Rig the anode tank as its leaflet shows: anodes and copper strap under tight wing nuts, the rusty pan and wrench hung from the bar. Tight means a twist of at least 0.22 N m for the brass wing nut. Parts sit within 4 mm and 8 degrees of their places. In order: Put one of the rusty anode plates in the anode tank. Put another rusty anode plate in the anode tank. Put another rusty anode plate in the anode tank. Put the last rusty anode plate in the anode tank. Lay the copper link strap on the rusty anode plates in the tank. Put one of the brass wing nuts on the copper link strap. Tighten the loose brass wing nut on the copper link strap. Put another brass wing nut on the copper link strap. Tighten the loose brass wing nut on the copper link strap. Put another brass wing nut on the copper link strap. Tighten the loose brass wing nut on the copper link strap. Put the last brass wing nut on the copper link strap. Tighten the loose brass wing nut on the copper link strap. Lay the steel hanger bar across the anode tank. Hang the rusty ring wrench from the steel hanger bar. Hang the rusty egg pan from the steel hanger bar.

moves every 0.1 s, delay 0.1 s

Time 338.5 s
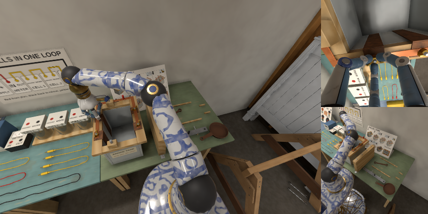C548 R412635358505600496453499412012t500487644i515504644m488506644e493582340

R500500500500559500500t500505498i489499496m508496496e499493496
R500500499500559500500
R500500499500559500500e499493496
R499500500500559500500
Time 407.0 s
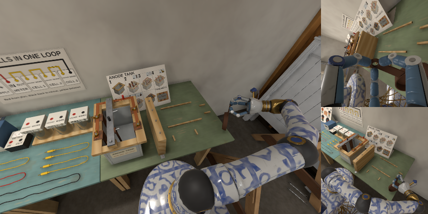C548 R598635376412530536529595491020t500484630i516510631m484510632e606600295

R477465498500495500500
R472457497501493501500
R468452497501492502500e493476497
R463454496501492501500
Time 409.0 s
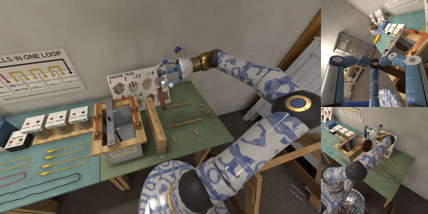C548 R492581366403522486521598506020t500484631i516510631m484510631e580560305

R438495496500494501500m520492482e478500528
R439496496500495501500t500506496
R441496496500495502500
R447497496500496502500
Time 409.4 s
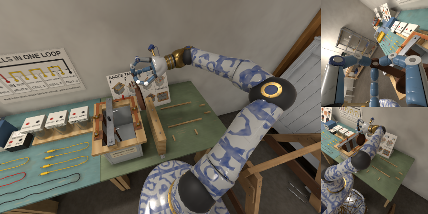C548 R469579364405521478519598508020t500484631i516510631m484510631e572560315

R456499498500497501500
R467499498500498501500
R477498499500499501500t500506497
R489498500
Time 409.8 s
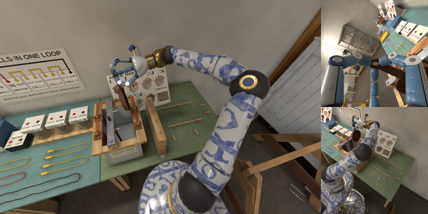C548 R451579363406519472517598508020t500483630i516510631m484510631e561561325

R497499501501500500500
hold
R500499500
hold
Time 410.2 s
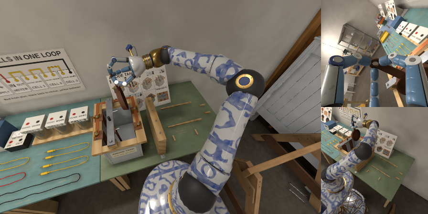C548 R450579363406519472517598509020t500483631i516510631m484509631e560561325

hold
hold
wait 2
R501507499500501501500
R501517498499502502500e511512505
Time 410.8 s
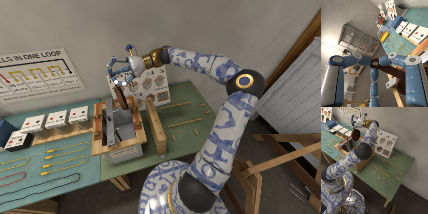C548 R450580363406518473517598509020t500483631i516510631m484509631e561561326

R502526498498502504500e515518508
R502532498499502504500m520493483e515521509
R501535498499502503500e512521509
R501535498
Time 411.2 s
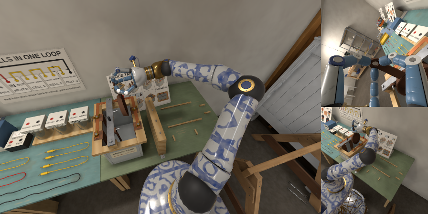C548 R450593362404512475511599506020t500483631i516509631m484509631e567570330

R500536498500501501500
R500537499
R501537499
R501536499500500499500i480492483
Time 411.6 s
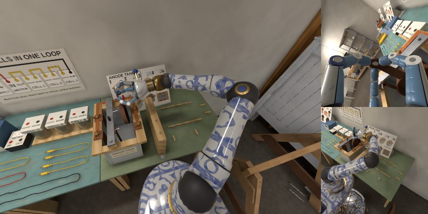C548 R450607362404511476510599506020t500483631i516509631m484509631e569577333

R499534499501502497500
R497533499501503495500
R495531498501505494500
R495529498502505493500e500504502
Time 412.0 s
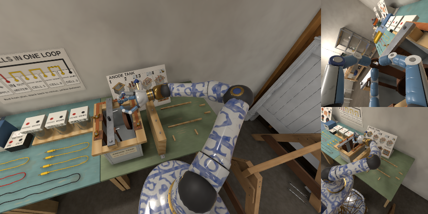C548 R449624361403516480515599506020t500483631i516509631m484509631e569583336

R496523498502505494500
R497517498501504495500
R498509499
hold
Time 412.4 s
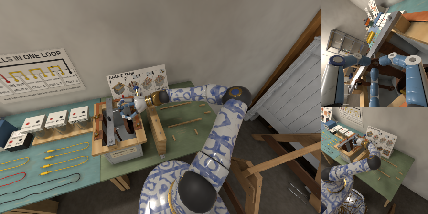C548 R447632361404523486522597507020t500483631i516510631m484509631e569585337

hold
hold
R498498500t500506497
R495498499501500499500
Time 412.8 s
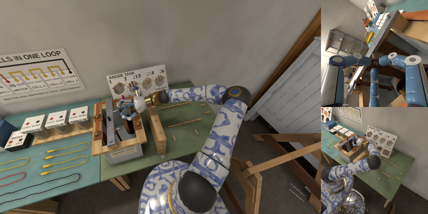C548 R447632361404523486522597507020t500483631i516510631m484509631e569585337

R493498499
R492499498501499498500
R492500498500498496500
R492501497501497494500
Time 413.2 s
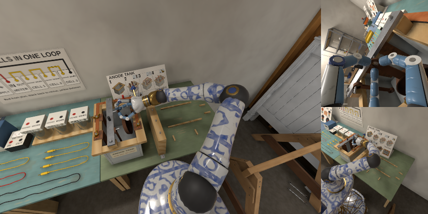C548 R444632360405526484525596508020t500483631i516510631m484509631e565583338

R493500497501496493500
R494500498501496493500
R497499500501496494500
R500499501501497495500
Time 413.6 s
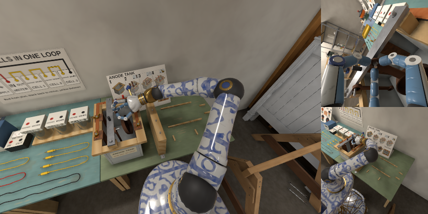C548 R441632360409535479533594511020t500483631i516510631m484509631e558576339

R501500501t500505497i480492482
R501501500501499498500
hold
Rt500505498
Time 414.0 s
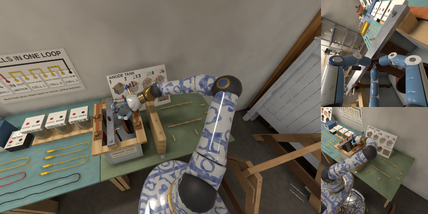C548 R442633360410538478536593513020t500483630i516510631m484509631e556575338

Ri480492483
Ri479492482
R500501499500500500500t500504498i484493487m515494488
Rt500501499i494498496m506498496
Rt500499500i500501500m500501500
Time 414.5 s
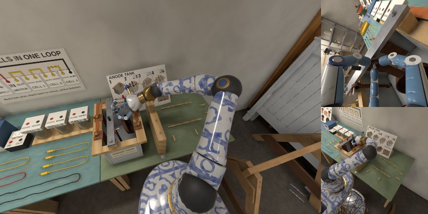C548 R442633360410537478535593513020t500483630i516509631m484509631e556575338

Rt500499500i501501500m499501500
Rt500498500i502502500m498502500
Rt500497500i502502500m497502500
Rt500494501i505503501m495503501
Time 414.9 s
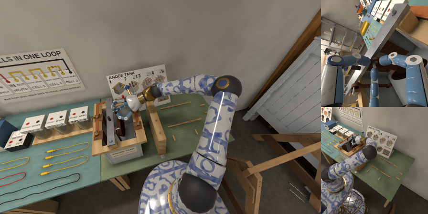C548 R442633360410538478536593513024t500481630i518510631m483510631e556574338

Rt500494502m495503501
Rt500495502i504502501
Rm497501501
Rt500498501
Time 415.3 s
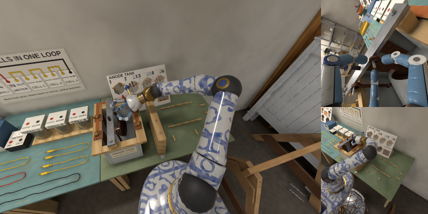C548 R442633360410538478536593513035t500474632i522513632m478513631e556574338

hold
hold
hold
hold
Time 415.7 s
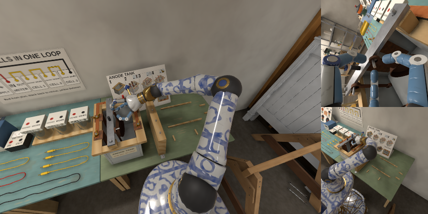C548 R442633360410538478536593513037t500473633i523513632m477513632e556574338

hold
hold
hold
hold
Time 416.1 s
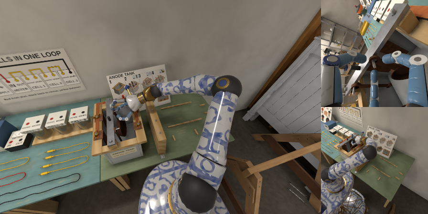C548 R442633360410538478536593513037t500473633i523513632m477513632e556574338

hold
hold
hold
hold
hold
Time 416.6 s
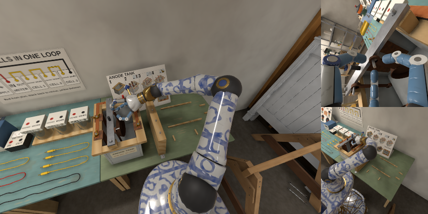C548 R442633360410538478536593513037t500473633i523513632m477513632e556574338

R498500500500504499500
R496500499500508498500
R496500498500510497500
R496501499500510497500
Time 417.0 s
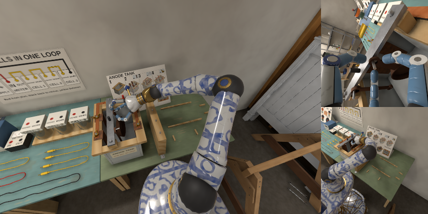C548 R440633359409540486539592509037t500473633i523513632m477513632e557572337

hold
R499500500501502499500
hold
R500499499500500500500
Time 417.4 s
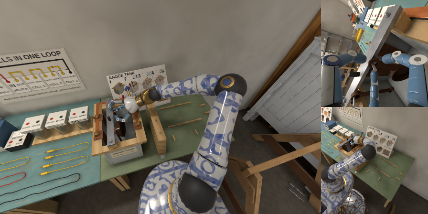C548 R439633359410542492541591508037t500473633i523513632m477513632e557571335

Rt500504500i498499501m502499501
R500500500t500510500i493496501m507496501
Rt500512499i490494500m510494500
Rt500501499i498498499m502499499
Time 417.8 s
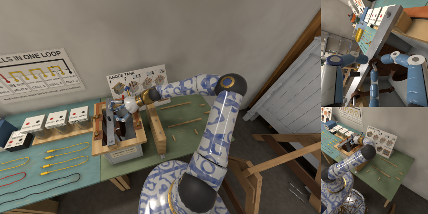C548 R439633359410542491541591507024t500481633i518510633m482510633e557571336

Rt500504496i493496494m507496494
Rt500509493i487493489m513493489
Rt500516491i481489485m519489485
Rt500511494i484491489m516491489
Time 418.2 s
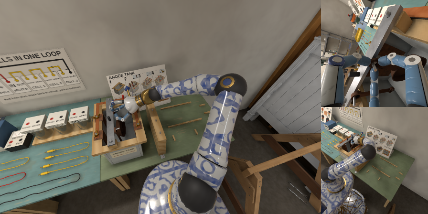C548 R439633359410542491541591507018t500483630i515508630m485509630e557571335

hold
Ri484491488m516490488
Rt500511493m515490487
Rt500512493
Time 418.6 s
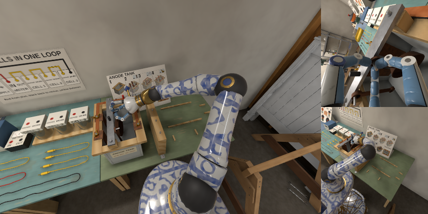C548 R439633359410542491541591508010t500484630i509505627m489507629e557571336

R500499501500498500500m513491489
R500498501500496500500t500514492i487492491m513492491
R501498501500496500500m510494494
R501499501500496500500t500512494i489491492m509494495
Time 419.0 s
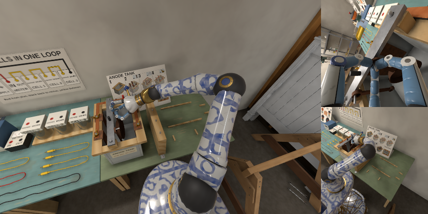C548 R440633359410541487541591509005t500487630i508506628m494505627e556570336

R501500502500496500500t500509495i491492493m507494495
R501500502500496500500t500507496i494493495m504496497
R501501502500496500500t500499502i504501504m494503506
R501502502500496499500i505501504m493503506
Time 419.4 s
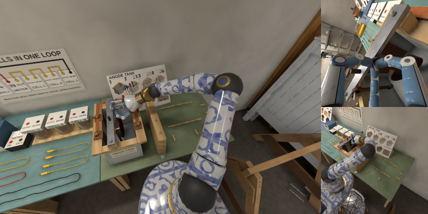C548 R440633359411541481539591512006t500486632i509506630m493504629e554571337

R500502501500497499500i505501504m492504506
Ri504501503
Rt500503499
Rm499500500
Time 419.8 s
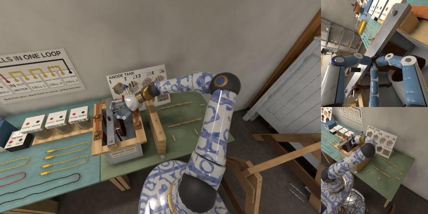C548 R440633360412542479540591513015t500484634i512507633m486508634e553571338

Rt500502498i504502502m501500499
Rt500496499i509505502m496502499
Rt500488499i516508501m491505499
Rt500486499i517509500m491505499
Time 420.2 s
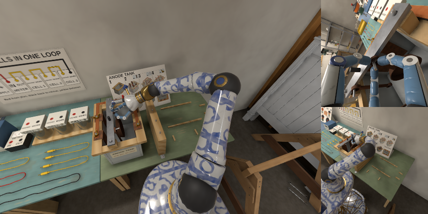C548 R440633360412542479540591513026t500480633i519511634m483510633e553571338

Rt500491499i509505499
Rt500498500i500501499
Rt500502500i496498499
hold
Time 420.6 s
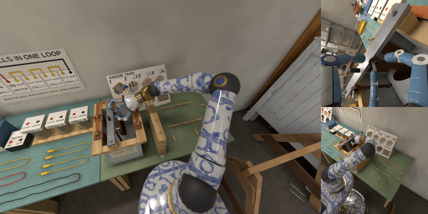C548 R440633360412542479540591513041t500472633i526515633m477513632e553571338

Ri497499500
hold
hold
hold
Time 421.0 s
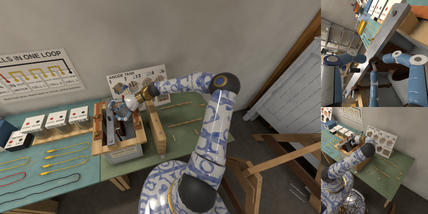C548 R440633360412542479540591513038t500473633i523514633m477513632e553571338

hold
hold
R498500499499499502500
R496501499499498503500
hold
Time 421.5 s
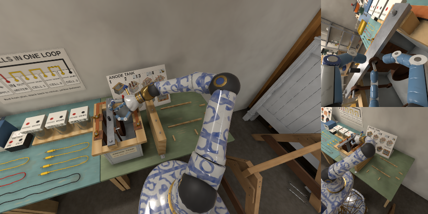C548 R440633359411540478538592513038t500473633i523514633m477513632e553573339

hold
R500500500500500501500
R500500500
hold
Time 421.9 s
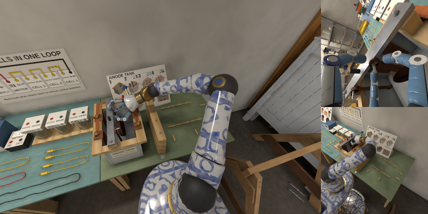C548 R439634359411539477537592513038t500473633i523514633m477513632e553574339

Rt500502500i497498500m502499500
Rt500508500i493495500m507496500
Rt500511500i489494500m510494500
Rt500510500i494496500m510495500
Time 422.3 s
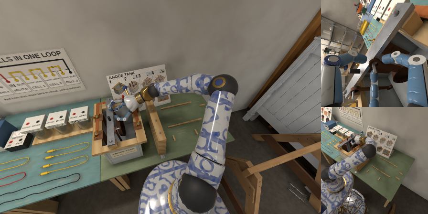C548 R439634359411539477536592513029t500478633i519511633m480511633e553574339

Rt500502500i495497500m505498500
Rt500498499i497498498m501500499
Rt500500497i494496495m504498496
hold
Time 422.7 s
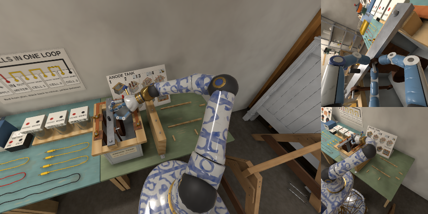C548 R439634359411539477537592513021t500480633i516509634m484509633e553574339

Ri494497496
Rm505498497
hold
Rm505497497
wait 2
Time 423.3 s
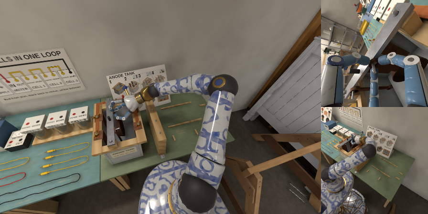C548 R439634359411539477537592513021t500481631i516508633m484508632e553574339

R501499500
hold
R502499500
R503499500
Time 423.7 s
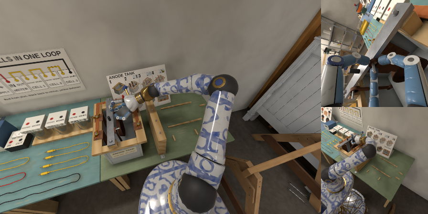C548 R439634359411539477536592513021t500481631i516508633m484508632e553574339

R503499500i493497496
R502499500t500501500
R502499500
R502499500m506498497
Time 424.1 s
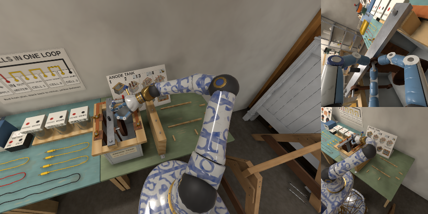C548 R440633360411539477536592513020t500481631i516508633m484507632e554574339

hold
hold
R501499500500501500500
R502499500500503500500
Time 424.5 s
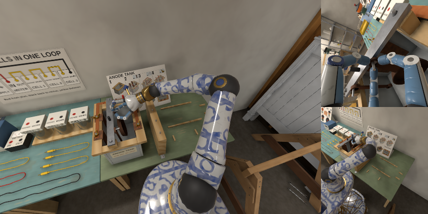C548 R440633360411539477536592513020t500481631i516508633m484507632e554574339

R502499500500503500500m506498496
R502499500500503500500i493498496
R502499500
hold
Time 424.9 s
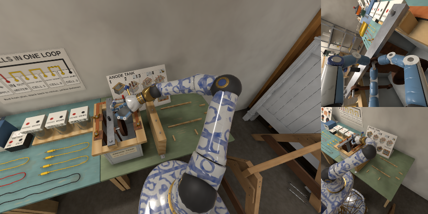C548 R441633360410539481537592511020t500481631i516508633m484507632e556573338

hold
hold
Ri496499498m503499498
Rt500499500i499500500m501500500
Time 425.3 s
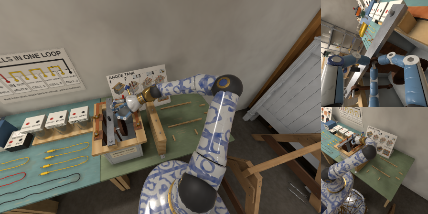C548 R441633360410539481537592511020t500481631i516508633m485507632e556573338

Ri501501500m499501500
Rt500498500i502501500m498501500
Rt500497500i502501500m497501500
Rt500496500i504503500m495502500
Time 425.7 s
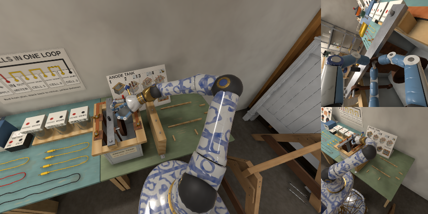C548 R441633360410539481537592511023t500480632i517508633m484508632e556573338

Rt500494501i507505500m493505500
Ri505504499
Rm497503500
hold
